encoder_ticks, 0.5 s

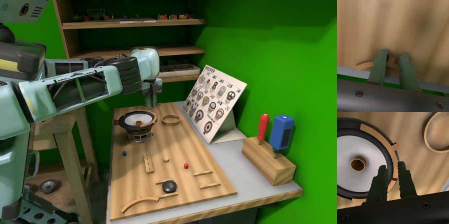R joints 114 -12 -97 50 -83 86 -42, 539 102 147, 0 0 -100, 97 24 0, 17. L joints 100 28 -88 35 -93 80 -97, 657 375 34, 1 0 -100, -97 24 -1, 20. Torso joints 455. Base. Camera 237 -705 505, 40 82 -42, 89 -45 -3
3349,1914,950,2621,1106,3032,1565,17,3186,2364,1041,2443,993,2955,944,20,455,0,0,2048

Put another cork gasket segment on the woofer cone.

3386,2158,926,3023,1110,2993,1984,19,3182,2362,1042,2436,994,2950,940,0,454,0,0,2048
